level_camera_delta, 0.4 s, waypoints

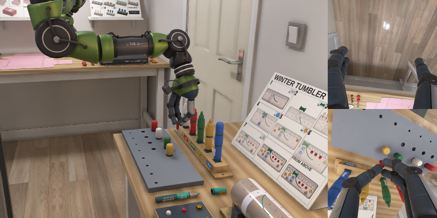R 57 388 1004, -12 99 8, -67 -14 73, 0, tips 0 -8 145, 12 9 147, -12 4 145. L -519 280 1857, 0 100 0, -93 0 -36, 126, tips 0 75 145, 12 -74 147, -12 -74 147. Base. Camera 519, 1 33 94, 100 -2 0

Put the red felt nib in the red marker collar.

R546467607502500505500t500504498i500494498m500500500 L500500500 B500500500
